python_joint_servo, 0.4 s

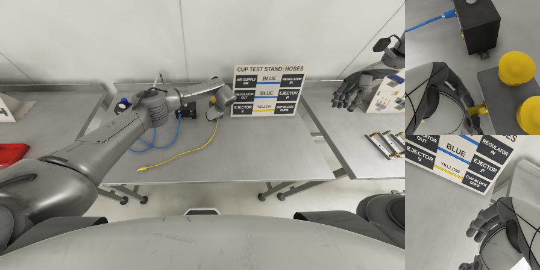R joints 54 100 -54 90 -79 83 -160, 479 -521 1165, -50 13 -86, 83 -21 -52, 43, tips 14 21 134, 25 80 135, 7 80 135, -11 81 131. L joints 73 5 -72 46 -125 81 -17, 688 -106 881, 35 -41 -84, 9 -88 47, 5, tips 17 -36 121, 19 -67 121, 7 -48 68, -11 -47 60. Torso joints 819. Base. Camera 128 -6 1506, 57 -1 -82, -2 -100 0
right.servo_j([0.949, 1.751, -0.946, 1.578, -1.375, 1.443, -2.790])
right.gripper.move(0.043)
right.move_thumb(0.014, 0.021, 0.134)
right.move_index(0.025, 0.080, 0.135)
right.move_middle(0.007, 0.080, 0.135)
right.move_ring(-0.011, 0.081, 0.131)
left.servo_j([1.269, 0.088, -1.261, 0.799, -2.174, 1.405, -0.298])
left.gripper.move(0.005)
left.move_thumb(0.017, -0.036, 0.121)
left.move_index(0.019, -0.067, 0.121)
left.move_middle(0.007, -0.048, 0.068)
left.move_ring(-0.011, -0.047, 0.060)
torso.move(0.819)
base.move(0.000, 0.000, 0.000)

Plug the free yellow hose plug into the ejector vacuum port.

right.move_thumb(0.013, 0.021, 0.134)
right.move_index(0.025, 0.079, 0.135)
right.move_ring(-0.011, 0.080, 0.131)
left.servo_j([1.272, 0.107, -1.263, 0.839, -2.170, 1.421, -0.282])
left.gripper.move(0.016)
left.move_thumb(0.017, -0.028, 0.121)
left.move_index(0.017, -0.073, 0.124)
left.move_middle(0.007, -0.047, 0.079)
left.move_ring(-0.011, -0.044, 0.070)
